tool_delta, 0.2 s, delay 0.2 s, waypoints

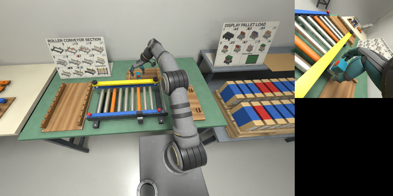R -64 519 560, 1 100 -1, -100 1 -7, 58, tips 13 4 105, 21 75 106, 5 74 105. Base. Camera 1466, 0 82 57, 100 0 0

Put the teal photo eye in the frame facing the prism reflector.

R500500480499499500502t500499500i500501500m500501500 B500499500
